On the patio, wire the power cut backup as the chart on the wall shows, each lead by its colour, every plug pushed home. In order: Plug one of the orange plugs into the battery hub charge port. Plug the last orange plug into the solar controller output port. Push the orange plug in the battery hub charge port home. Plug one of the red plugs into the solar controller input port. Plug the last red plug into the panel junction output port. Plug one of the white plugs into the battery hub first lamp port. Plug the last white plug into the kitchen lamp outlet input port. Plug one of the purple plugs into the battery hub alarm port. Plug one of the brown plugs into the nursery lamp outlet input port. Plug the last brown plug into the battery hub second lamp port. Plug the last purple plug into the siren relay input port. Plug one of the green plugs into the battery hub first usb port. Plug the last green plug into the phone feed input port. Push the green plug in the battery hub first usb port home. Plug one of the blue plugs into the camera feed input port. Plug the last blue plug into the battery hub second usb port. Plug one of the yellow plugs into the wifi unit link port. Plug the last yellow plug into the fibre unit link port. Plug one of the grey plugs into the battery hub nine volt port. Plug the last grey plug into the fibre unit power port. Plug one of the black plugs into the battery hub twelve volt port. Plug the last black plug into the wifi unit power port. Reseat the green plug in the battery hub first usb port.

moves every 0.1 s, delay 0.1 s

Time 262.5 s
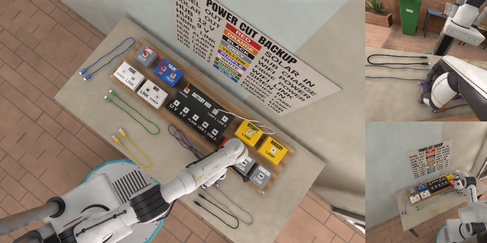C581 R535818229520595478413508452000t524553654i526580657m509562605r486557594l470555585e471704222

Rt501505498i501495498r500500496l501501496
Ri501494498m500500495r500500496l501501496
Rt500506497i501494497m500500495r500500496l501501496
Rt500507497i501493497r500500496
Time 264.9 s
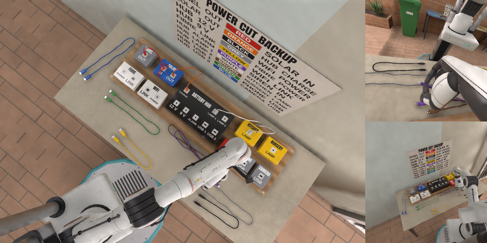C581 R535805229521595478413508452000t524553655i526579657m509563591r486561581l469559573e467697220

hold
R499501500
hold
R499498500
R499494500502501499500
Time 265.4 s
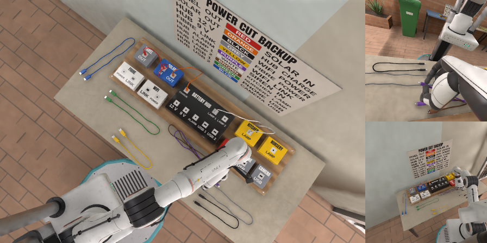C581 R535805229520595478413508452000t524553655i526579657m509563591r486561581l469559573e467697220

R498486501504501498500
R498476502506502497500
R498468504508503497500
R497464504509503497500t501505498
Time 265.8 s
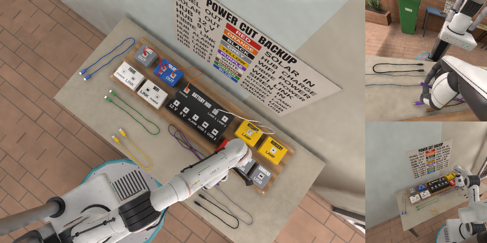C581 R535799230523596483412513454000t524553655i526579657m509563591r486561581l469559573e464691218

R496462504509502496500t501506497i501495497m500501499
R495461503510502495500i501494497r499501499l500501499
R496460503510503495500i501495497m500501498
R497461503510503496500t500507497i501494497
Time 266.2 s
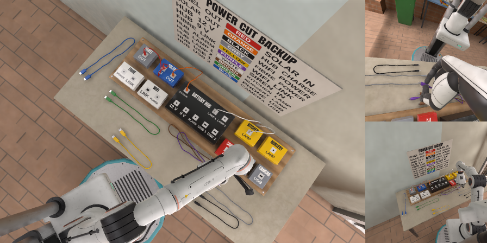C581 R533782233530595495412525460000t525553655i526579657m509564590r486561580l469559573e454679211

R498462504509502496500i501493497
R498462505509502495500t501508496i502492496
R498461507510502494500t501507497i502493496r500500499
R497461506510501494500t501505498i501495498
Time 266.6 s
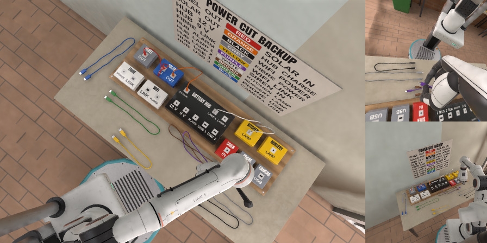C581 R533764235537593508413537467000t524553655i526579657m509564589r485561580l469560572e444670205

R496462506509501494500t500504498i500496498
R496463506509501494500m500499501r500500501
R497464507509500494500l501499501
R498463506509500494500m500499502
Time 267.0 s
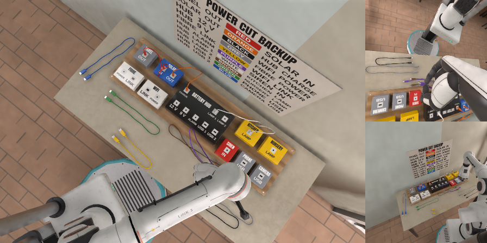C581 R532747239546587520417550475000t525553655i526579657m509564589r486561579l469560572e434664199

R499462506509500493500
R500462506509500493500
R499462506510500493500t501505498m500501500
R498463506509500493500i501495497m500501499r500500499
